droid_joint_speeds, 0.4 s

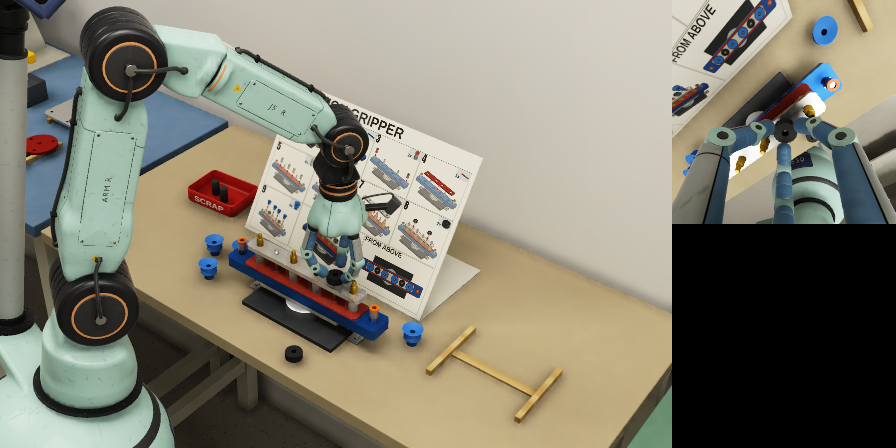R joints 16 -3 119 4 54 128, 338 -96 978, 0 0 -100, -83 -56 0, 26, tips 0 -21 147, 20 10 148, -18 10 147. Torso joints 191. Base. Camera -428 -1112 1966, 49 65 -58, 81 -59 2

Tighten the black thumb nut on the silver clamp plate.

[-0.01, -0.01, 0.00, -0.01, 0.02, 0.08, 0.72, 0.000, 0.000, 0.000, -0.025, -0.017, -0.007, 0.000, 0.000, 0.000, 0.001, 0.000, 0.000, 0.000]
